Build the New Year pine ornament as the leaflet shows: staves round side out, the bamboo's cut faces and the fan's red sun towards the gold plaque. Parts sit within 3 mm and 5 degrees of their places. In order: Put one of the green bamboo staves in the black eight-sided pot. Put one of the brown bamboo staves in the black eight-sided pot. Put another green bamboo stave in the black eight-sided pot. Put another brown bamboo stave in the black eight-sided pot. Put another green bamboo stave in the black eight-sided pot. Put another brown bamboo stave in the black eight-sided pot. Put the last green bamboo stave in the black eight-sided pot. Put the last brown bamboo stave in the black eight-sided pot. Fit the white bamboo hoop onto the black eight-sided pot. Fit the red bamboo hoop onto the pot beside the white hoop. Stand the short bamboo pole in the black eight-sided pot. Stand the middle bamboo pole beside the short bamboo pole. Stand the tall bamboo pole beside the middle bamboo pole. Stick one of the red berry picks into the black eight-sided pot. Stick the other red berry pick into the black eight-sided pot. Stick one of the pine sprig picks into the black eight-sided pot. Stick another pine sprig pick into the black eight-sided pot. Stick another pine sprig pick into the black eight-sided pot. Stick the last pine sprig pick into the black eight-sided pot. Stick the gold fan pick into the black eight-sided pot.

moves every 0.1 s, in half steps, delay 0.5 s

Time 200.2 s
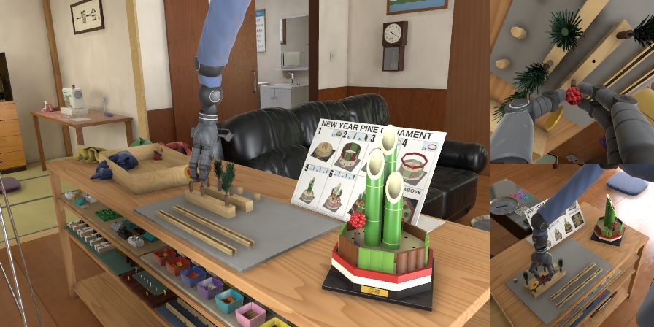C514 R460588566483598503480500402019t500479675i515521677m485520677e502437481

R510432429500510500500t500516494i500487496m500487496e550448427
R515460392498514500500
R517478374498516502500
R517484370498516502500
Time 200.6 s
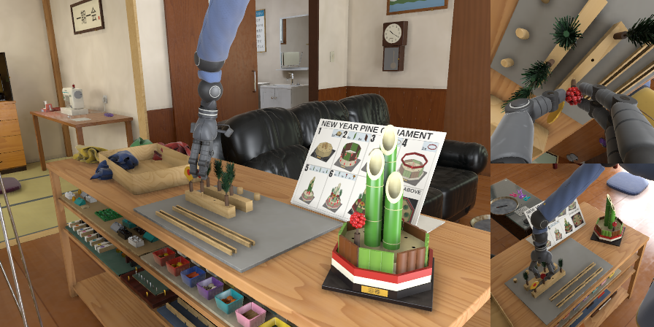C514 R460583566483598504480500402019t500479675i515521677m485520677e503434480

R517486370498516502500t500515494
R519484372498516500500e545486376
R527484373498518500500e539482372
R535482376498518500500e534482364
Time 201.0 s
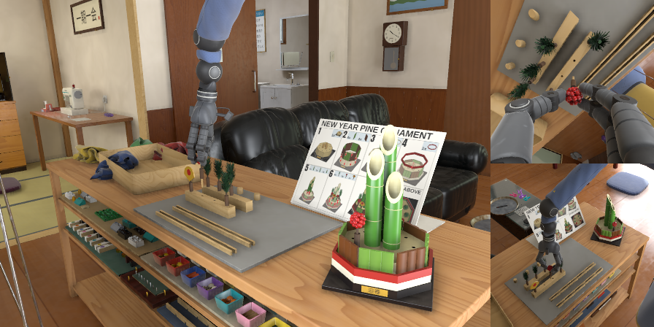C514 R463569549484599505473501404019t500479675i515521677m485520678e516422461

R544482380498518502500e528488357
R550482383498518502500e520484358
R556484387498518500500e513488352
R563482390498518500500t500514495i500488496m500488496e505486351
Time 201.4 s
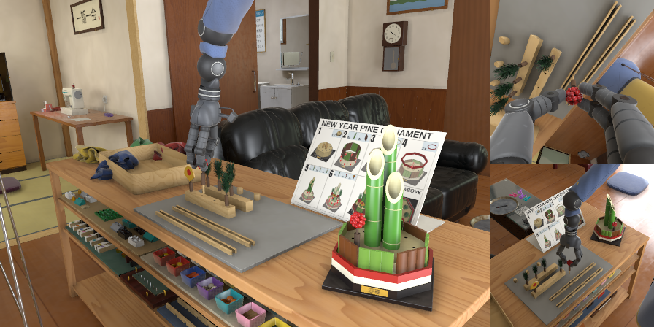C514 R467566522484598507461501408019t500478675i515521677m485520678e525419435

R569482396498520500500e497488352
R575480399498520500500e489488352
R580480401498520500500e481492355
R584480404498518500500e476492362
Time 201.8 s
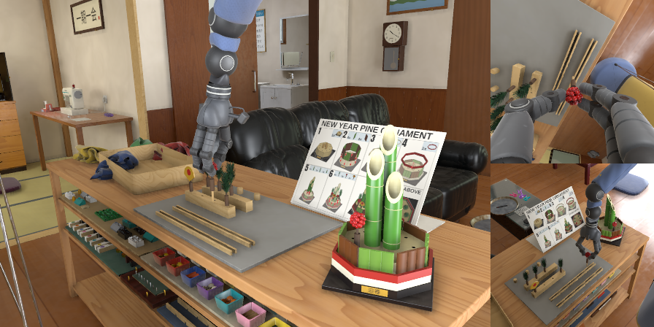C514 R478563496485598510449500414019t500478675i515521677m485520678e530416405

R587482412498518500500e471498380
R587482418498518500500e468514384
R594482424498520498500e463540381
R600482427498520498500e462554387
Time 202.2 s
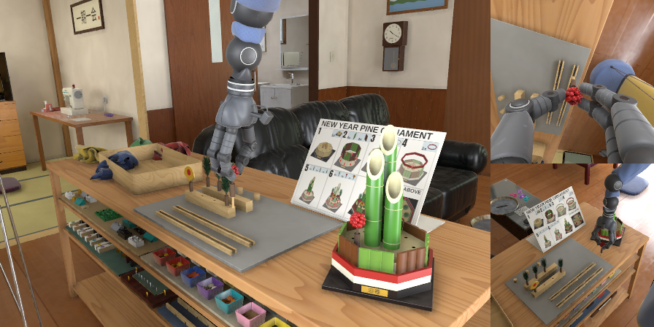C514 R494559474486598511437500422019t500478675i515521677m485520678e528413375

R607484432498518498500e466544415
R613482440498518500500e477514444
R616480450500518500500
R619482456500518498500
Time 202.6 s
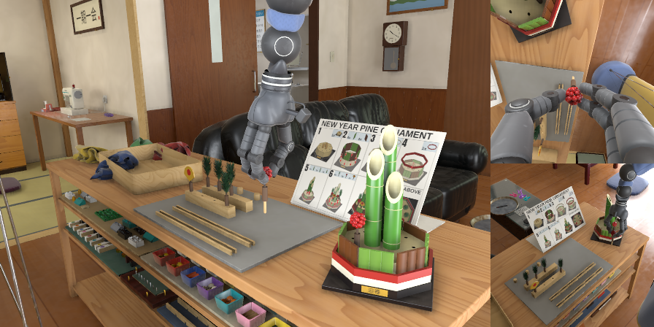C514 R510556458486598513428499430019t500478675i515521677m485520678e524414356

R619484459498518498500
R619486465498516498500e507494513
R616504474498516498500
R609524482498516498500
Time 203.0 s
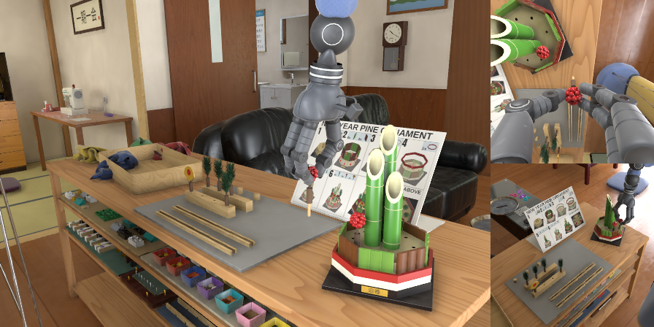C514 R536552442488598514418498442019t500478675i515521677m485520678e517421337

R574550502500512496500
R536566517500508496500
R506560522
R496540518
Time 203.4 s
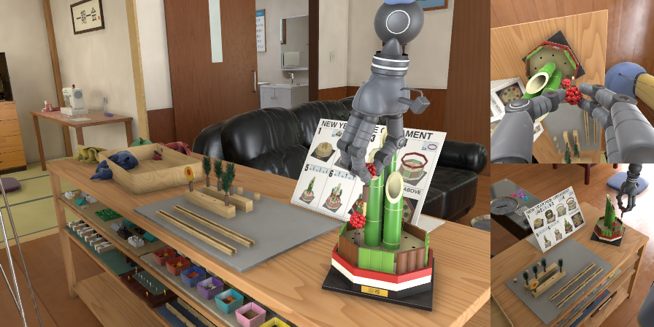C514 R562550434489598515412498453019t500478675i515521677m485520678e518420339

R493518511
hold
R496498502
hold
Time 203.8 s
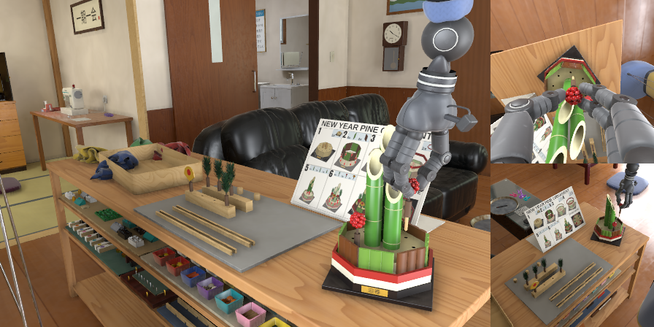C514 R576559434490598516409498459019t500478675i515521677m485520678e521423347

hold
hold
R496496502
R494494503
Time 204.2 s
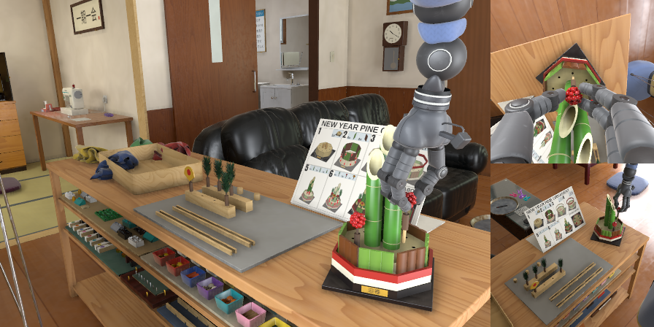C514 R576565436492598516408498460019t500478675i515521677m485520678e522426350

hold
R496496500
hold
hold
hold
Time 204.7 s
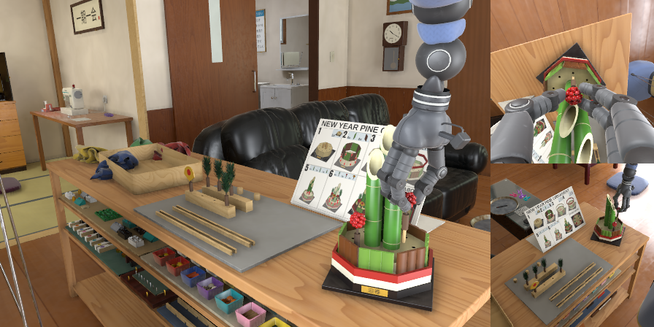C514 R576565437492598516408499460019t500478675i515521677m485520678e522426350

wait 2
R498500498e505500508
R500506496
R499508494
R499510492
R499508494
R500508496
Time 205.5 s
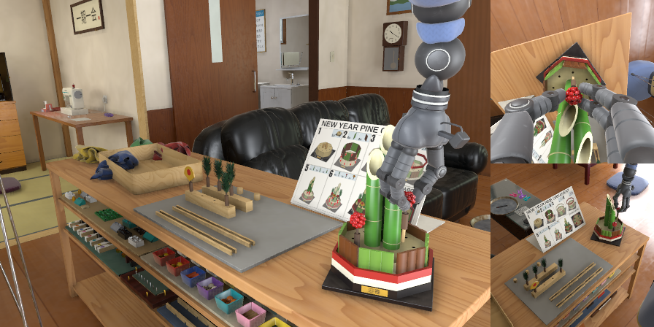C514 R576565437492598516408499460019t500478675i515521677m485520678e522425350

R498506498
R496508500
R494508503
R494508505
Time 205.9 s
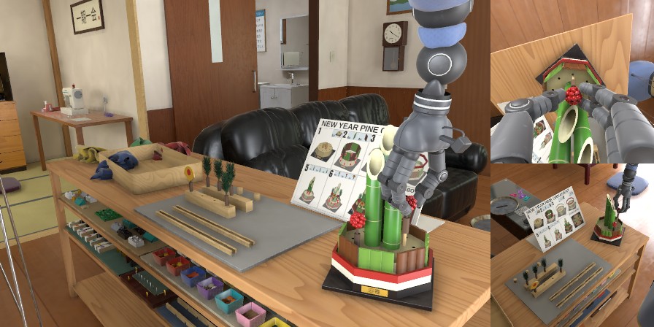C514 R576567436492598516408499460019t500478675i515521677m485520678e522426350

R494508505
R494508505
R496508502
R496508502
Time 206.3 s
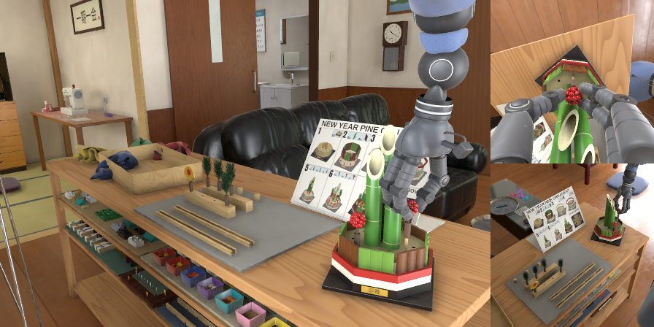C514 R576569435492598516408499460019t500478675i515521677m485520678e522427351

hold
hold
hold
R498504500
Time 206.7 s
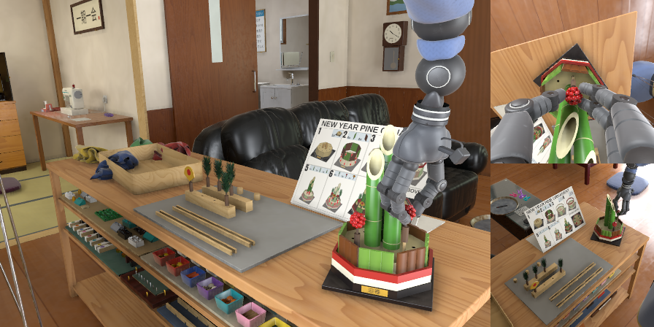C514 R576572436492598516408499460019t500478675i515521677m485520678e523428352

R498512500
R496518498
R496518498
R496518500
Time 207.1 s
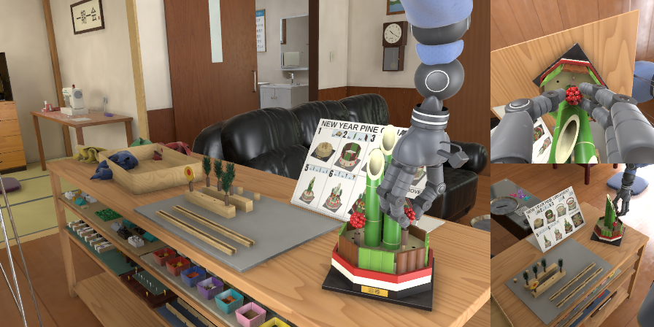C514 R576573437492598516408499460019t500478675i515521677m485520678e523429353

R496514502
R496508500
Rt500510497i500491497m500491497
Rt500503499i500497499m500497499
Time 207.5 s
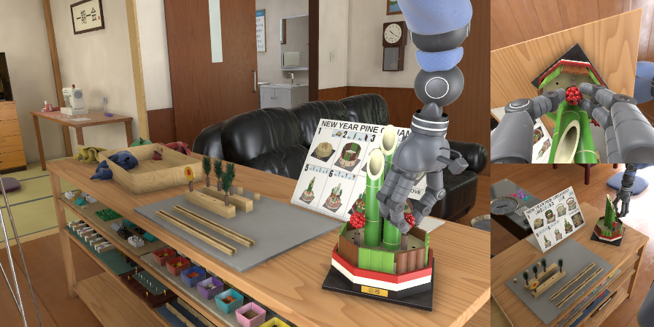C514 R576577436492598516408499460019t500478675i515521677m485520678e523430354

Rt500499500i500501500m500501500
Rt500498500i500502500m500502500
Rt500497500i500503500m500503500
Rt500496500i500504500m500504500
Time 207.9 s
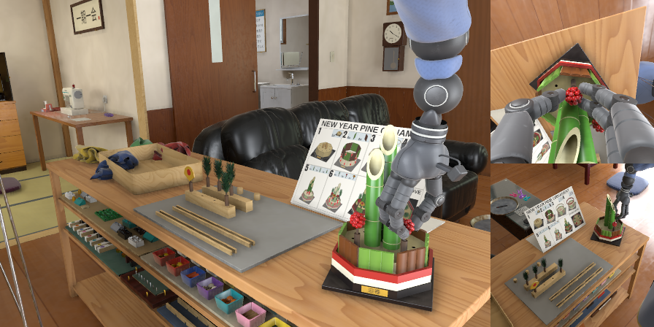C514 R576579437492598516408499460019t500478675i515521677m485520678e523431355

Rt500493500i500507500m500508500
hold
hold
Rm500502500
hold
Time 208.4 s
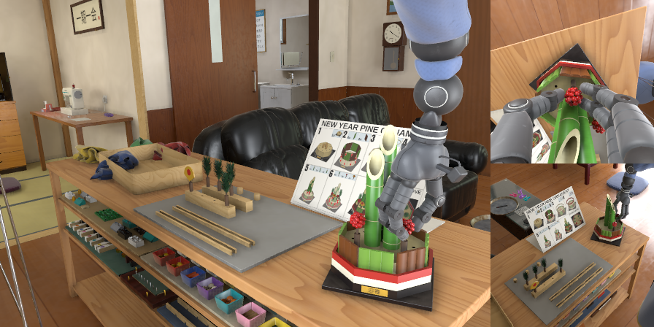C514 R576580436492598516408499460025t500475676i515523678m485523678e523432355

Rt500500501
hold
hold
R498474500
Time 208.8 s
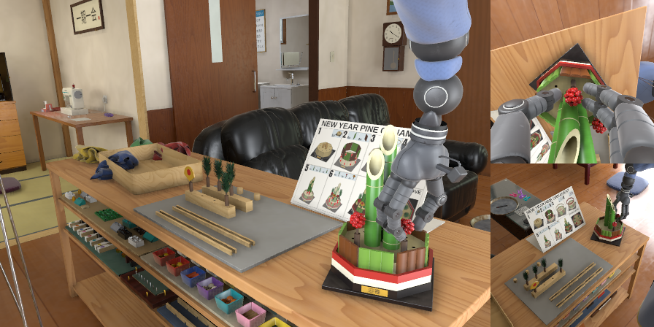C514 R576580436492598516408499460038t500469676i515529678m485530678e523432355

R498448500e495478486
R501418492e494464476
R501400484t500497500i500503500m500503500
R488390481500502500500
R467396485500506502500m500502500
R426432502498510502500
R392470524498514502500
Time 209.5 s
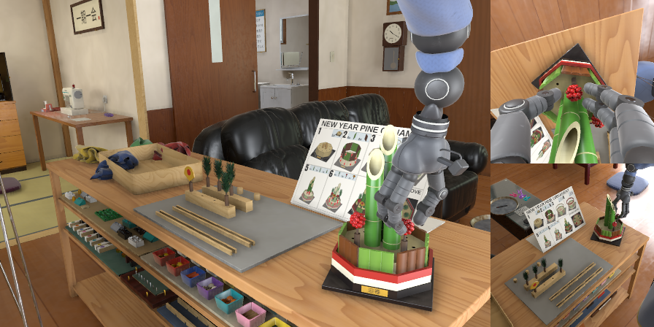C514 R576573436492598516408499460038t500469677i515530678m485530678e522427351

R373496535498516502500e487502471
R373502539500516500500e490504477
R374502547500516500500e497504490
R376504551500516502500
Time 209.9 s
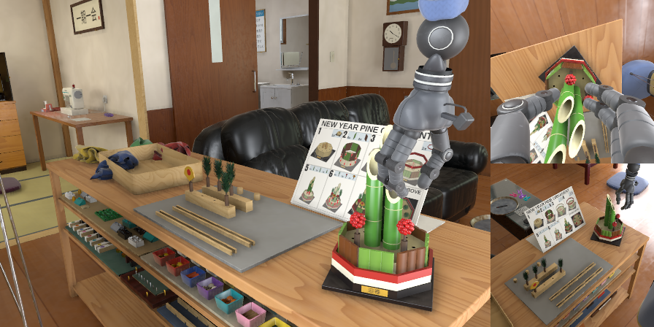C514 R572552433493598517407500463044t500466677i515532678m485532678e517421338

R383502562502518502500
R388504570502518502500
R394504577500518502500e527504556
R399502587500518502500e533500575
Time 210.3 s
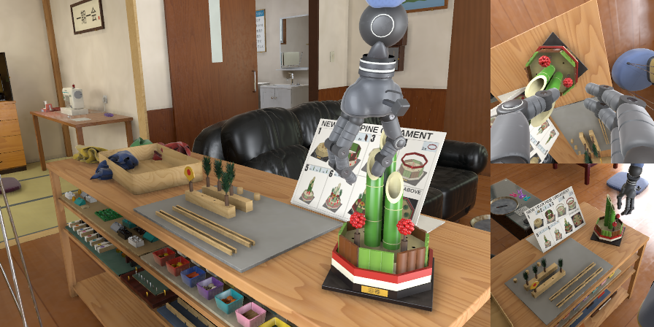C514 R547551440496599516404500474044t500466677i515533678m485532678e515421334

R406502593500518502500e533508583
R410502596500518500500e533512598
R418504599502518500500e529508606
R423504607502518500500
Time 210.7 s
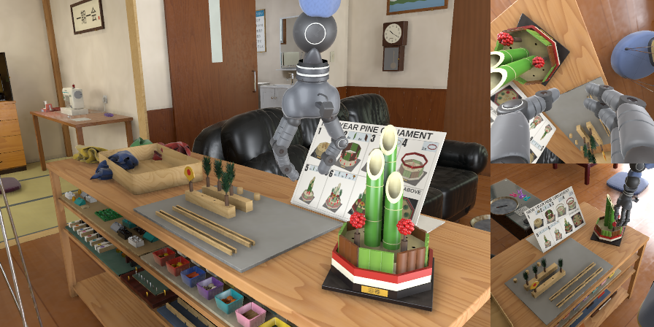C514 R526552451497598517401500485044t500466677i515533678m485532678e518423339

R431504610500518502500
R438502614500518500500e517514627
R448502619500516500500e509510630
R454502622502516500500e499508631
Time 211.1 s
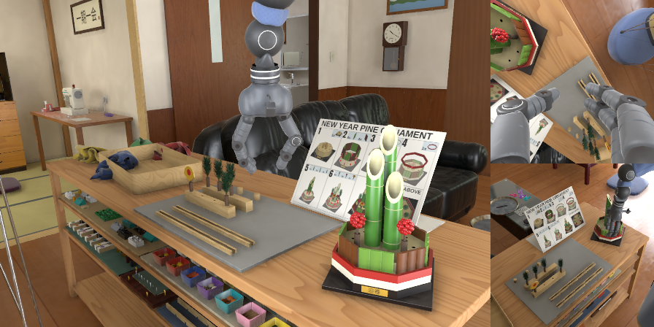C514 R504553473500599517400500500044t500466677i515533678m485532678e527424367

R467502625502516500500
R473504625500516500500
R477508624500516500500
R478516618502514498500e477518608
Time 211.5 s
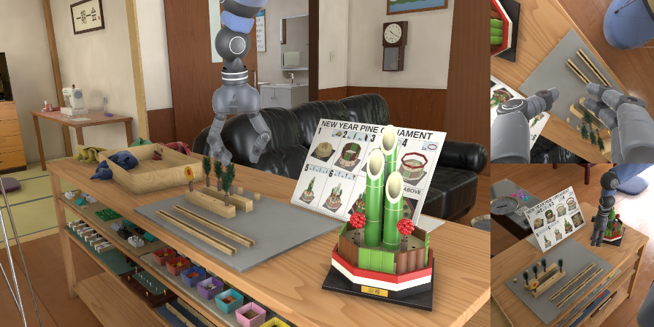C514 R492555493502599517401500512044t500466677i515533678m485532678e530426389

R482538590502510498500
R487554557502508498500
R494554525
R497538508
